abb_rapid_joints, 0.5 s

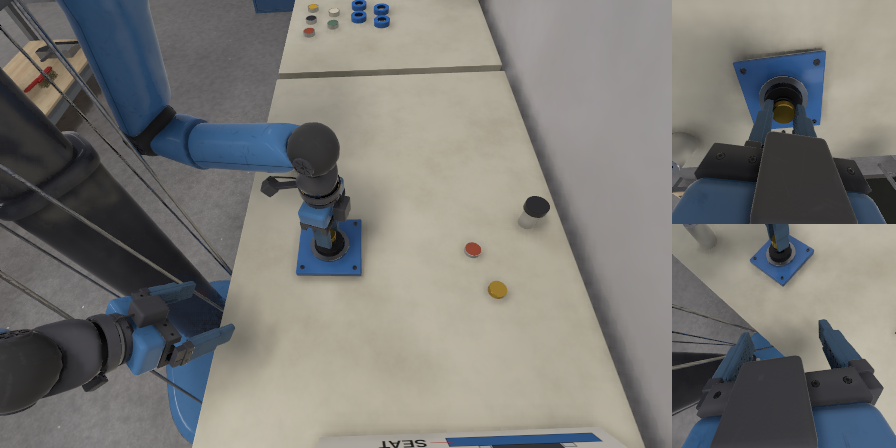R joints -29 -30 132 38 -78 -58, 237 24 127, 4 70 -71, 100 -5 0, 94. L joints 19 -26 130 0 -104 2, 263 277 60, 0 0 -100, 34 -94 0, 31. Torso joints 762. Base. Camera 540 35 634, -40 39 -83, 76 64 -7
T_ROB_R: MoveAbsJ [-29.1,-29.9,132.5,37.6,-77.6,-57.9], vmax, fine, tool0;
T_ROB_R: g_MoveTo 94.0;
T_ROB_L: MoveAbsJ [18.6,-25.9,129.7,0.1,-103.7,1.6], vmax, fine, tool0;
T_ROB_L: g_MoveTo 30.9;
Set_torso [761.8];
Set_base [0.0,0.0,0.0];

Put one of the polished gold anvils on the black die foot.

T_ROB_L: MoveAbsJ [18.9,-26.1,129.1,0.0,-103.0,1.2], vmax, fine, tool0;
T_ROB_L: g_MoveTo 25.0;
